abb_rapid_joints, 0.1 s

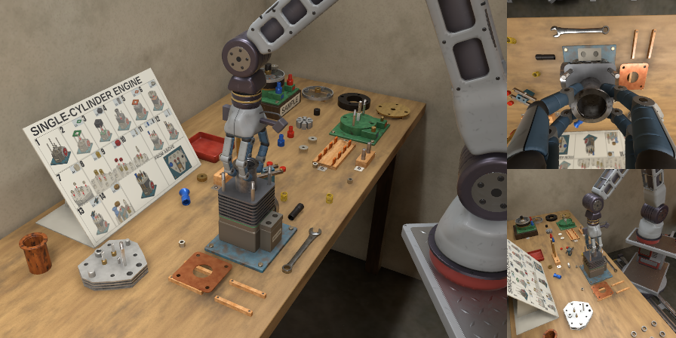R joints 24 18 115 2 46 -83, 720 -190 189, 2 2 -100, 54 84 2, 23, tips 20 -19 145, 18 20 145, -18 19 146, -18 -19 145. Torso joints 399. Base. Camera 752 757 761, -4 -85 -52, -100 5 0
MoveAbsJ [24.4,18.2,115.2,1.8,46.0,-82.8], vmax, fine, tool0;
g_MoveTo 23.0;
Set_thumb [20.3,-18.7,144.9];
Set_index [18.4,20.2,145.0];
Set_middle [-18.4,19.1,145.6];
Set_ring [-18.4,-19.2,145.2];
Set_torso [399.0];
Set_base [0.0,0.0,0.0];

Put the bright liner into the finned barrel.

MoveAbsJ [24.4,20.4,116.7,1.9,42.7,-83.0], vmax, fine, tool0;
g_MoveTo 8.3;
Set_thumb [18.0,10.7,129.7];
Set_index [20.4,-22.6,119.2];
Set_middle [-16.4,-23.8,118.6];
Set_ring [-16.4,22.0,120.7];
